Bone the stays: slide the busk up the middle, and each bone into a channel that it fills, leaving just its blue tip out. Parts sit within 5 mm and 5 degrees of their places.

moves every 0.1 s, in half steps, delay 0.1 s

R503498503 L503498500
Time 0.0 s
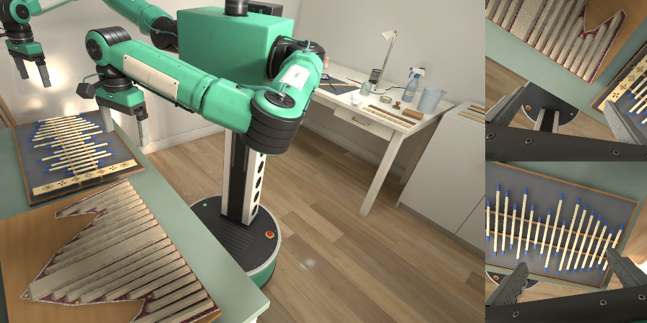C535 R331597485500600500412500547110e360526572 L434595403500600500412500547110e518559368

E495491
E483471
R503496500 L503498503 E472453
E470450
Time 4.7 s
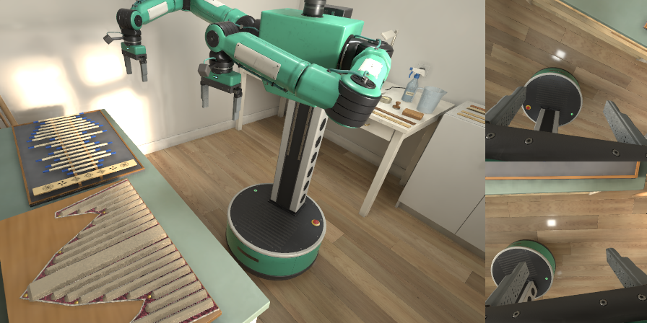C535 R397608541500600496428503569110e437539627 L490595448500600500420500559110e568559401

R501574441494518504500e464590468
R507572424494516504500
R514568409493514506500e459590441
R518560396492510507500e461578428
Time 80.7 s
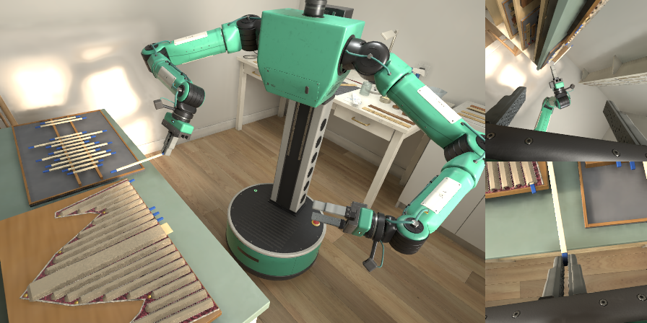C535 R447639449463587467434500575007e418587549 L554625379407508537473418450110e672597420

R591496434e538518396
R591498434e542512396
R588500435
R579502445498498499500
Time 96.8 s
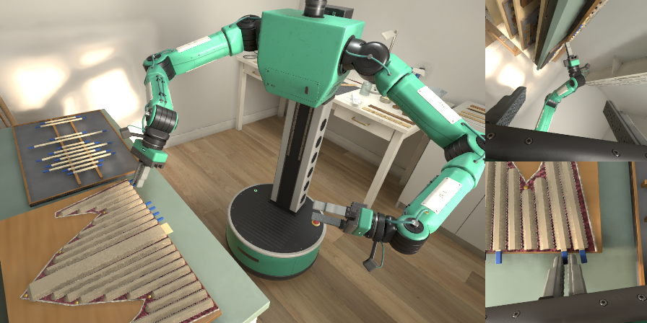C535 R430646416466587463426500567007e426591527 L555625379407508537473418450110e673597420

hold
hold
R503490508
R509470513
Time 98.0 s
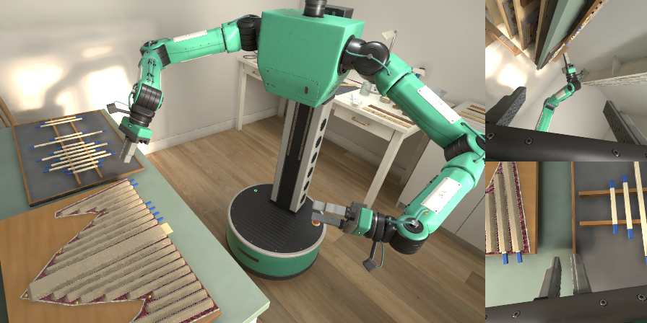C535 R412638439465586464429500570015e417584551 L554625379407508537473418450110e673597420

R426500582500504500500e493484576
R425496584500504500500e495482575
R426496587500504500500e499480577
R428496583500504500500
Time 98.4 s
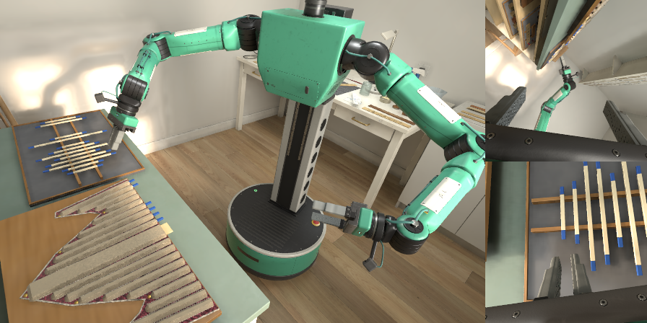C535 R396639457464586465431500572015e415580569 L554625379407508537473418450110e673597420

R428496583500504500500
R429498586500504500500
R426498587500504500500
R427496585500504500500
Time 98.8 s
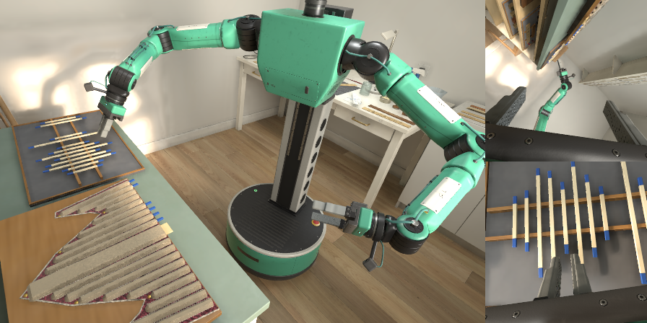C535 R380638475463586466433500574015e416576585 L554625379407508537473418450110e672597420

R427496585500504500500
R426498587500504500500
R426498587500504500500e511482538
R428496583500504500500e507480528
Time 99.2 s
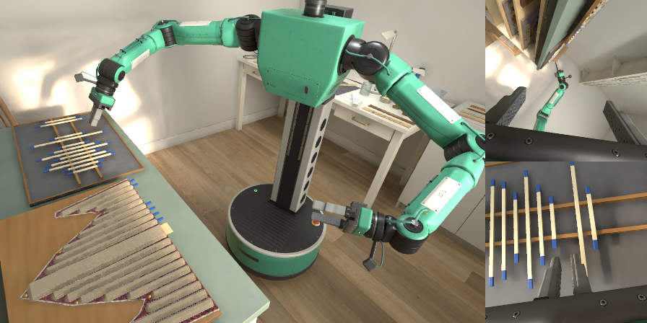C535 R363638494462587467435500576015e419572597 L554625379407508537473418450110e672597420

R425496584500504500500
R428504583500504500500
R429510584500504500500
R431520585500504500500
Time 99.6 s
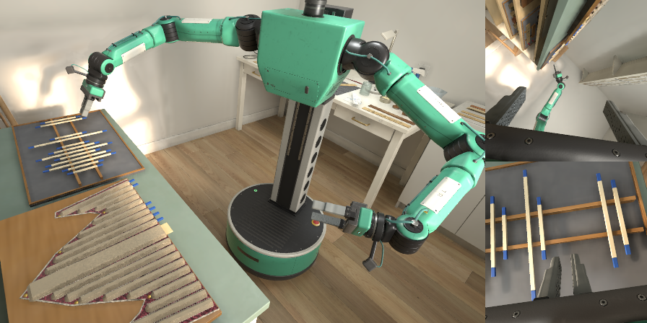C535 R347638512461587469437500578015e421568603 L554625379407508537473418450110e672597420

R436524578501504503500
R449524562501504503500
R467516537
R488506516
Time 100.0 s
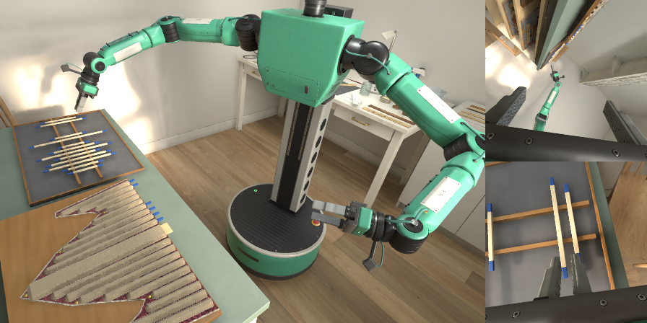C535 R334643527460587470439500579015e422569604 L554625379407508537473418450110e672597420

hold
R502496501
hold
R502506501
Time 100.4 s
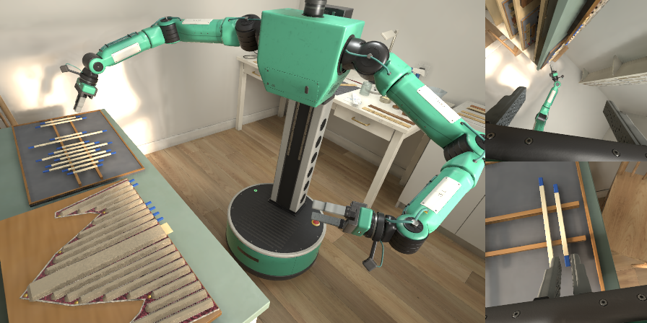C535 R331645530460587470440500580015e422570604 L554625379407508537473418450110e672597420

R504520502
R504530502
R501534503
R502526501
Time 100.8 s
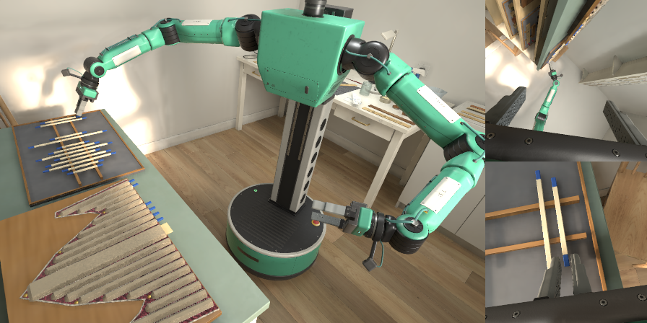C535 R331649530460587470440500580015e422571603 L554625379407508537473418450110e672597420

R504512500
hold
hold
R502498501500500500485
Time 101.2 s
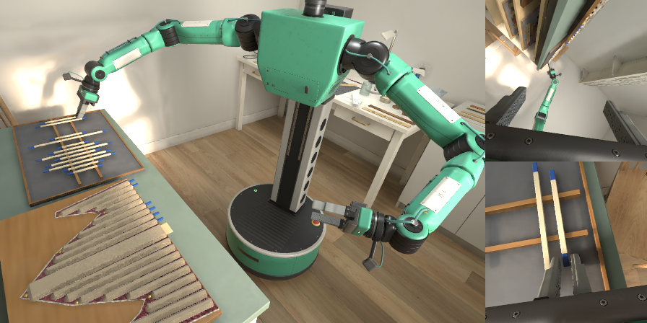C535 R332653530460587470440500580015e421573602 L554625379407508537473418450110e672597420

R502498501
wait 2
R502494501
R501482503
R506462501
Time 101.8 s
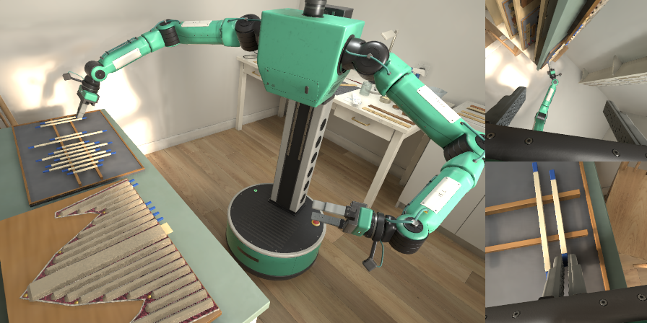C535 R332652530460587470440500580007e421573602 L554625379407508537473418450110e672597420

R524440491
R543426478
R564446457500498500500
R582474439
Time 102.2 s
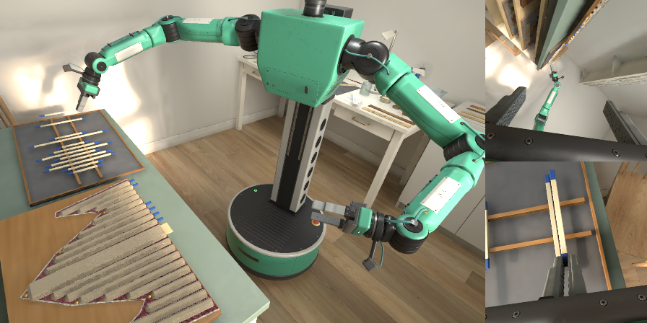C535 R336641528460586470440499580007e423568607 L554625379407508537473418450110e672597420

R590490427
R592494426498498499500e495498491
R591498428498496499500e492504483
R585498432e490510475
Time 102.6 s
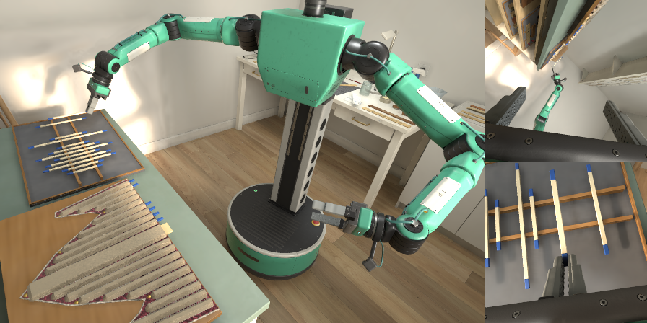C535 R355638513460586469439500579007e423567608 L554625379407508537473418450110e672598420

R585502436501496498500e489512473
R585502438
R584502434
R583502431500498500500
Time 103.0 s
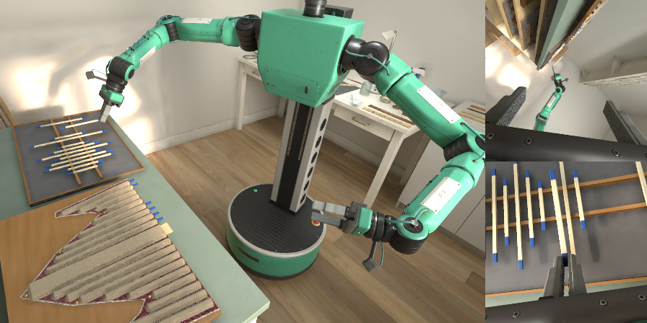C535 R373638499461587468437500577007e421569603 L554625379407508537473418450110e672598420

R585502432500496500500
R585502436
R588500435500498500500e486522440
R592498431500496500500e486520431
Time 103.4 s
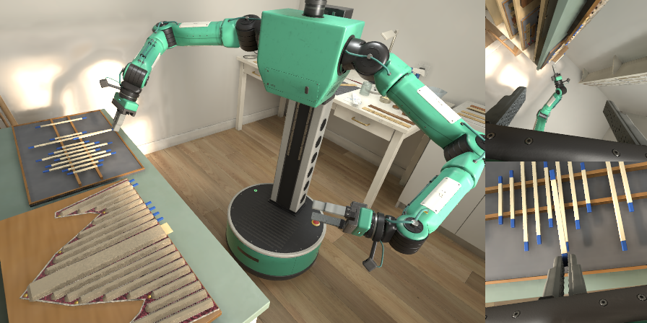C535 R391639484462587468436500576007e418574593 L554625379407508537473418450110e672598420

R590498432
R590500432
R587502433500498500500
R590502432
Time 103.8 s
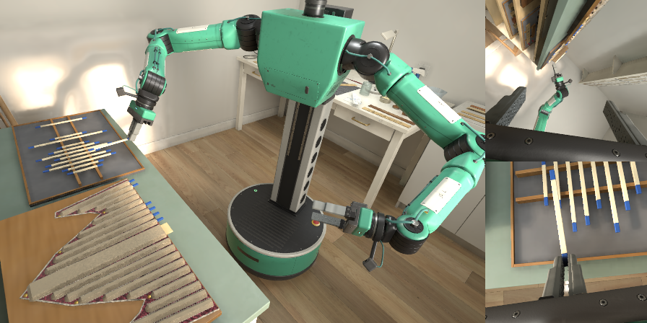C535 R411639469462587468434499575007e416580578 L554625379407508537473418450110e672597420

R588500435498498499500e504528411
R586500435498496499500e509522407
R582500435
R582502435500498500500
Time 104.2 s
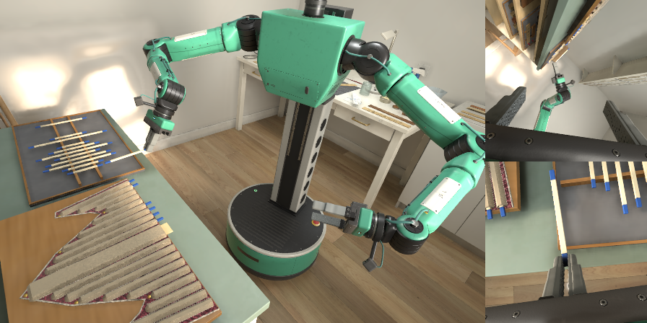C535 R428640456463587467433500574007e417586559 L554625379407508537473418450110e672597420

R584502434500498500500
R584502434500498500500e530522404
R586498435500496500500e535514402
R584496436e537512407
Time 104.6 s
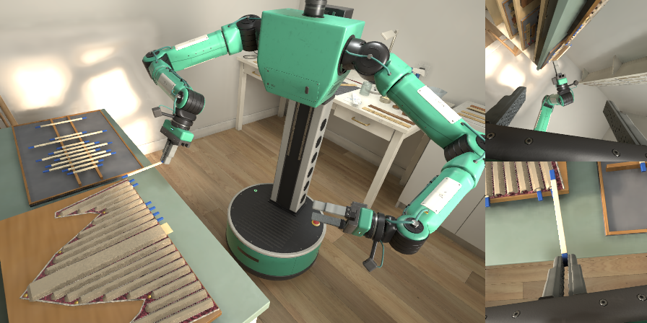C535 R448641439464587466432500573007e422591538 L554625379407508537473418450110e673597420

R576498443e539512417
R559502455
R532510475498498499500
R508522493
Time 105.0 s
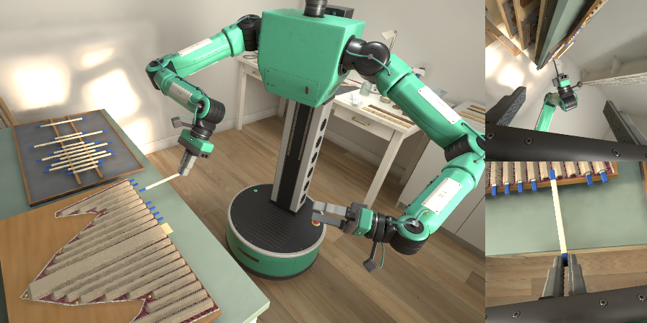C535 R464641426464587466431500572007e430594521 L555625378407508537473418450110e673597420

R496522503
R496518503
R499510502
hold
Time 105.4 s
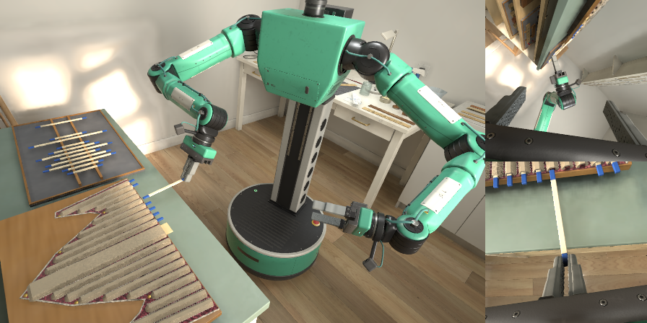C535 R465645425464587465430500572007e432596520 L554625379407508537473418450110e673597420

hold
R498498504
hold
hold
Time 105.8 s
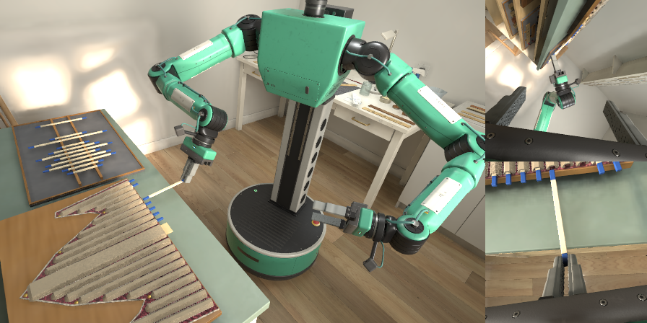C535 R465646425464587465430500572007e432597520 L555625379407508537473418450110e673597420

R497496501
hold
R494496499
R491498496
R488498492
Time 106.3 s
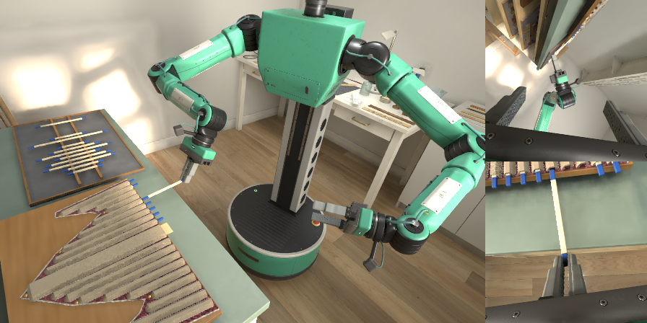C535 R465646424464587465430500572007e431596521 L555625379407508537473418450110e673597420

R490498493
hold
R498498499
hold
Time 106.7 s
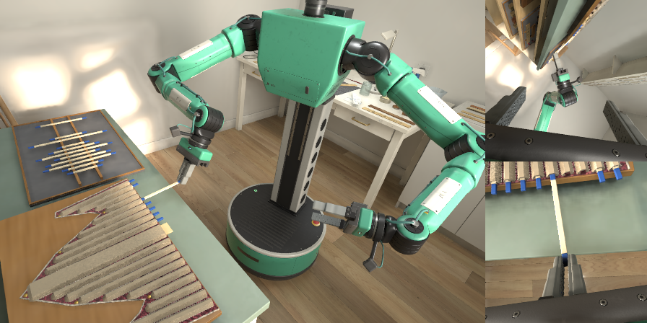C535 R462646423465587465430500572007e432596520 L555625379407508537473418450110e673597420

hold
R481498484
R459498465e504488482
R445500448e507484475
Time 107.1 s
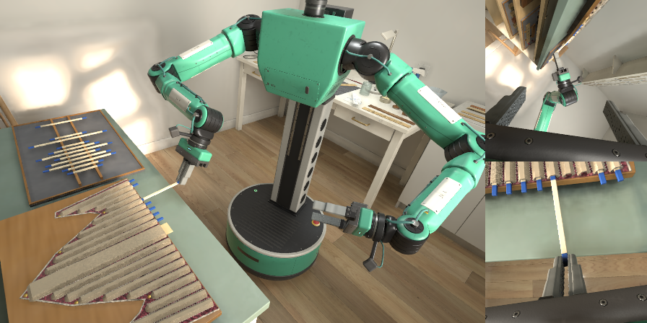C535 R461646421464587465430500572007e432596520 L555625379407508537473418450110e673597420

R438500440499500502500e512486470
R432500439e515488469
R433500444e515490469
R451500459
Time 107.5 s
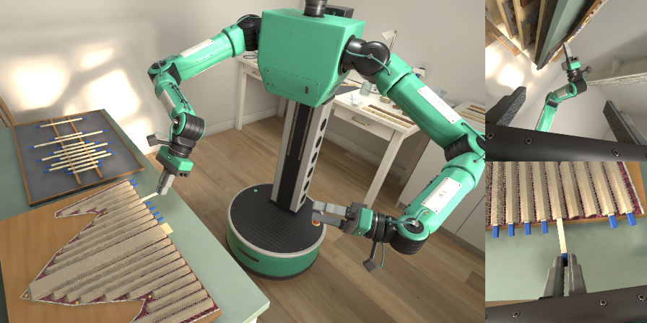C535 R448646408464587466430499572007e434593514 L555625379407508537473418450110e673597420

R474500476
R489500490
hold
hold
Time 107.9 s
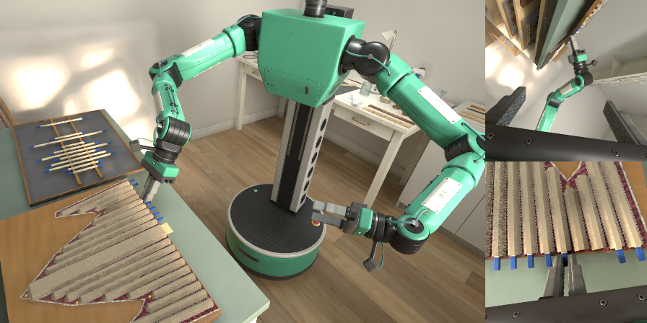C535 R441646401464587465430500572007e436592510 L555625379407508537473418450110e673597420

hold
R498500504500500500514
R498500504500500500509
hold
hold
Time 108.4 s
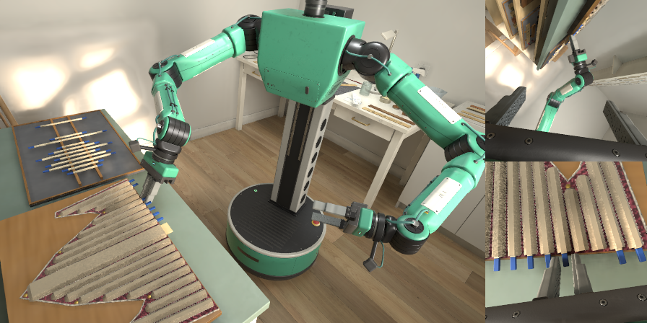C535 R441646401464587466430500572016e436592510 L555625379407508537473418450110e673597420

R504488506
R510470511
R497460525
R470464545
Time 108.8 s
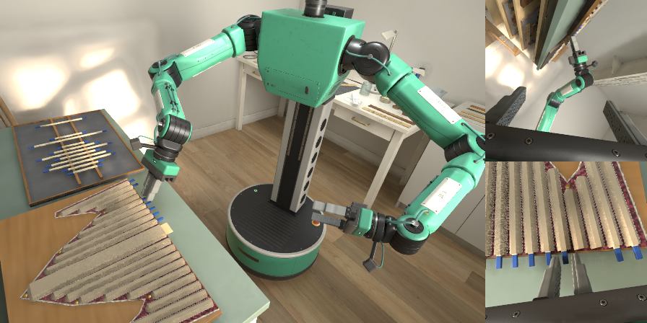C535 R442644402464587466430499572016e435591511 L554625379407508537473418450110e673597420

R446478563500502500500e461488559
R431490576500504500500e458488571
R427496580e460492581
R426498582500502500500e463492582
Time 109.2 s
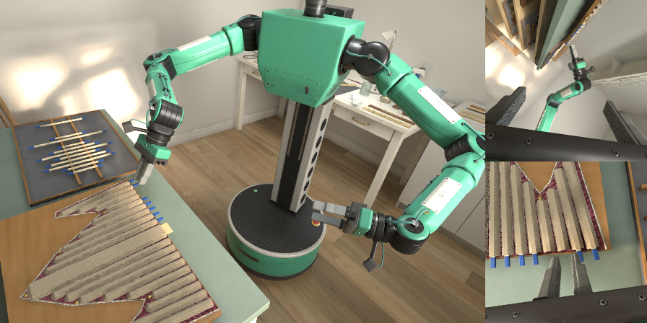C535 R431639414463586466431499573016e427588523 L554625379407508537473418450110e673597420

R428498577500504500500e470490577
R429500575e476492575
R431500576501502498500e479492577
R429502579501504498500e482490576
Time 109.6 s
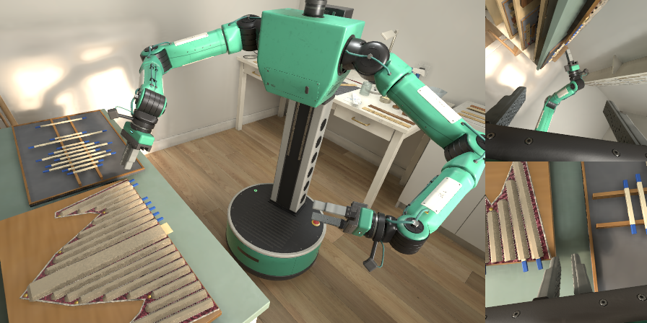C535 R416638431462586466433499574016e420586541 L555625379407508537473418450110e673597420

R428504581e486488577
R429502584500502500500e488486581
R429500586500504500500e492484578
R425498584e495484575
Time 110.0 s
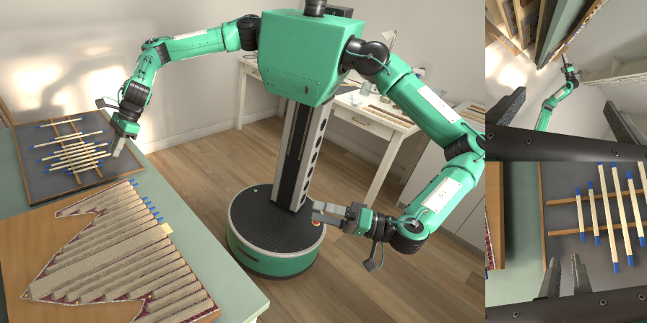C535 R400639448462587467434500575016e416583559 L554625379407508537473418450110e673597420

R426498582500502500500e498482570
R427498580500504500500e501482564
R429498579e503482559
R429498579500502500500
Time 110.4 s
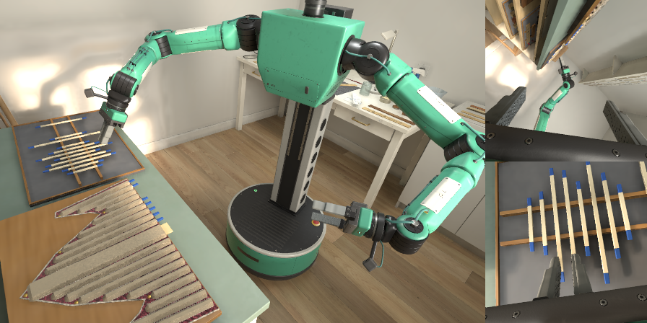C535 R384639466462587468436500577016e416579575 L554625379407508537473418450110e673597420

R432500578500502500500
R431504580500504500500
R429508579
R427516579499502502500
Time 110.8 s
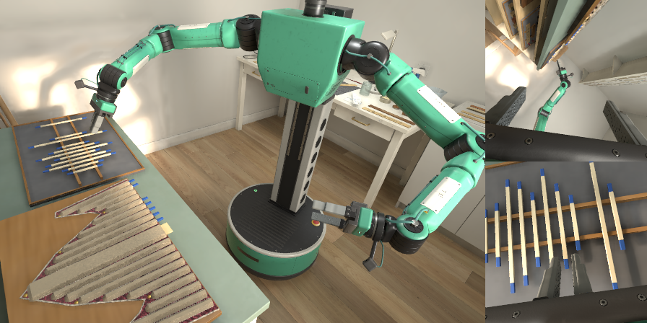C535 R369640483461587469438500578016e417576588 L554625379407508537473418450110e672597420

R436520569499504502500
R452518555
R472512536
R490504515
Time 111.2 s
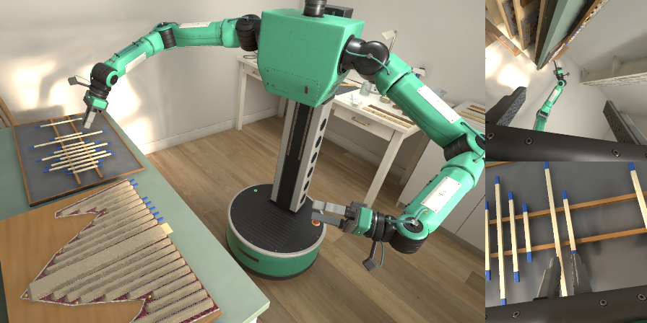C535 R355644498460587469439500579016e419574595 L554625379407508537473418450110e672597420

hold
hold
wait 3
R503498499
hold
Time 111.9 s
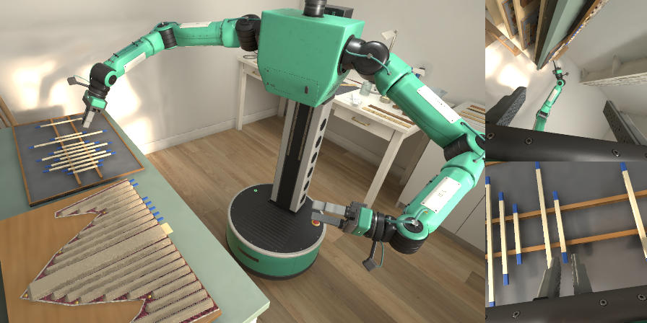C535 R353645500460586470439500579016e419574596 L554625379407508537473418450110e672597420

hold
hold
R501510498
R501522494e495506482
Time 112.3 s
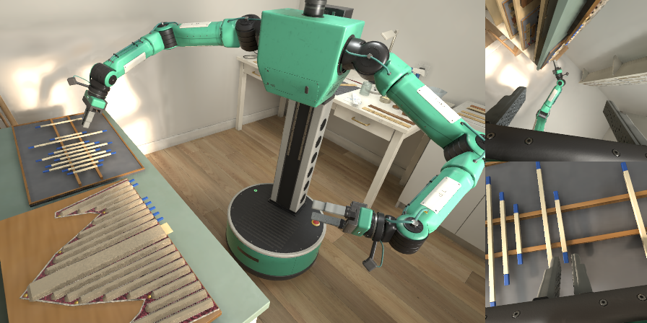C535 R353645499460586470439500579016e419574595 L554625379407508537473418450110e672597420

R501530494
R500530496
R500520500
R501506503
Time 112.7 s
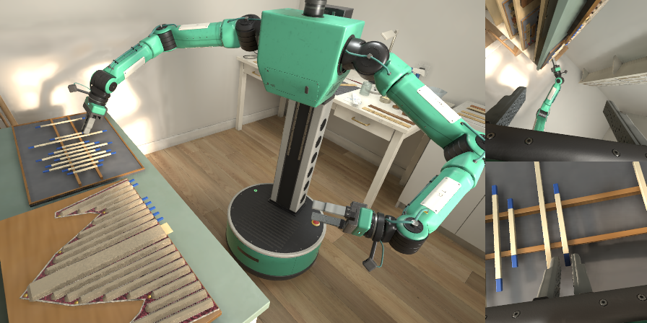C535 R353652498460587470439500580016e419576593 L554625379407508537473418450110e672597420

R501500503500500500500
hold
hold
R502498501500500500484
hold
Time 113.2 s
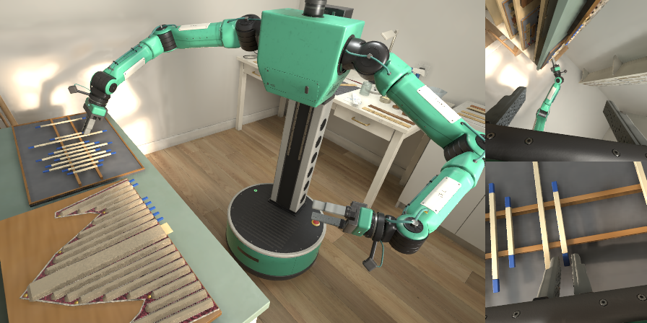C535 R353652498460587470439500580016e419577592 L554625379407508537473418450110e672597420

hold
hold
R502494501
R502482501
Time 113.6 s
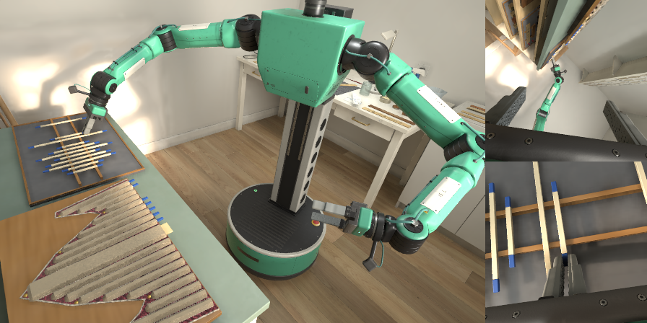C535 R353652498460587470439500580007e419577592 L554625379407508537473418450110e672597420

R504464497
R522446486
R545436475500498500500
R566450458
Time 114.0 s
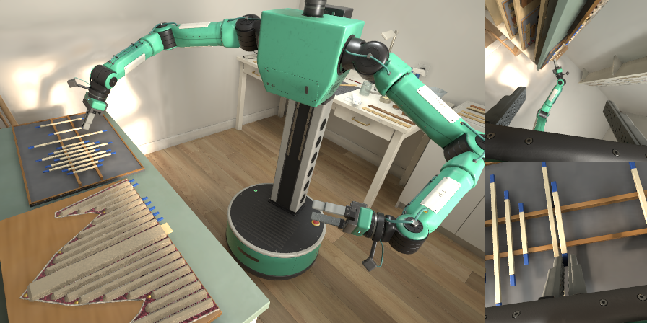C535 R356644496460587470439500579007e419575594 L554625379407508537473418450110e672597420

R581476445500496500500
R587492442500496500500e493508472
R587496446500496500500e493506472
R587498446500496500500e493508468
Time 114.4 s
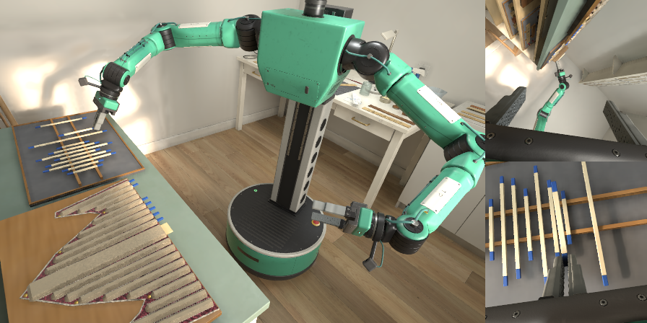C535 R373639484461586469437500578007e418574591 L554625379407508537473418450110e672597420

R590500445500494500500e493514459
R592498442
R592496442501496498500
R591496439501496498500
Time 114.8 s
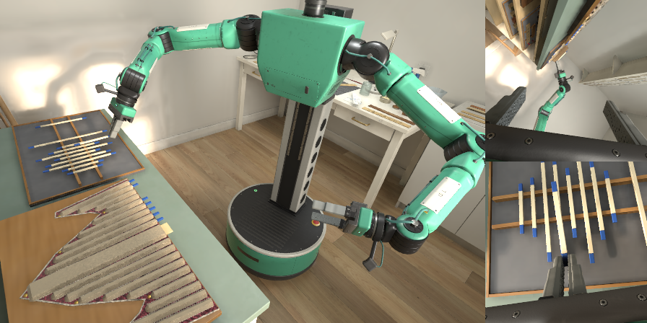C535 R393639472462587468435500576007e416577583 L554625379407508537473418450110e672597420

R594498436500496500500
R594502441500496500500
R593502444498494499500e502520430
R595500445
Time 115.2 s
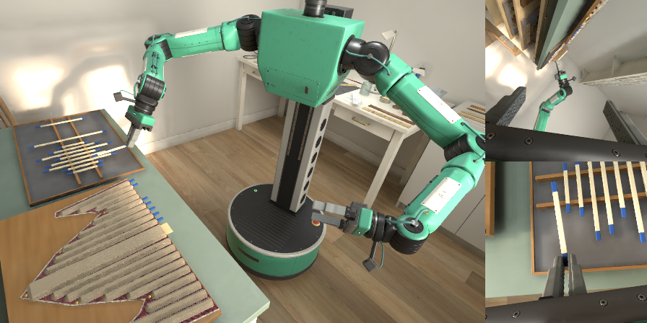C535 R413639458463587467432500574007e416583570 L554625379407508537473418450110e672597420

R594500447500496500500
R593504444500496500500
R589504443500496500500e519522414
R592502442500496500500e522518411
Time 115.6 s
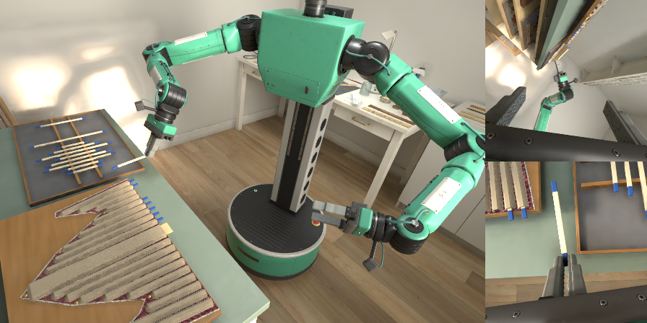C535 R433640446464587465430500572007e418588554 L554625379407508537473418450110e673597420

R592500442500494500500e527518411
R579502449e528518422
R563502461
R532512480498498499500
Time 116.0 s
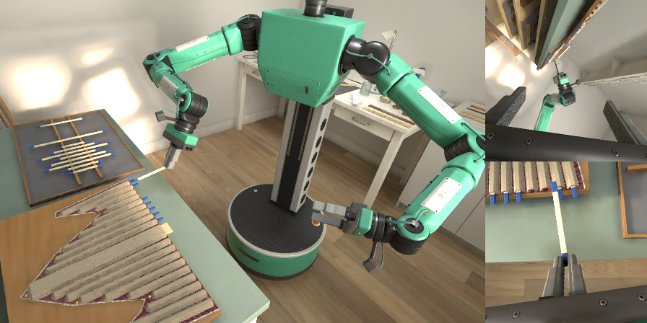C535 R451640433465587465428500570007e423592535 L555625379407508537473418450110e672597420

R507522494
R496524500
R496518500
R499510502
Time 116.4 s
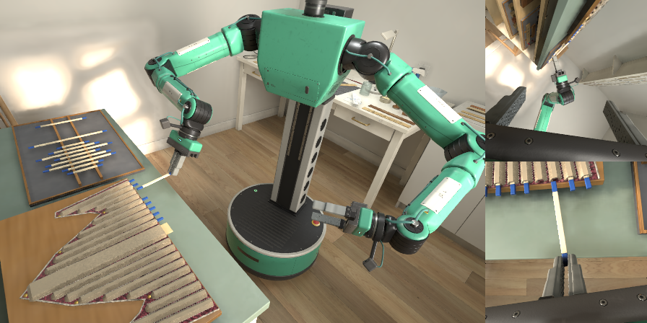C535 R454645431466587464428500569007e426595532 L554625379407508537473418450110e672597420

R501502503499500502500
hold
R499498502500500500500
R498498504
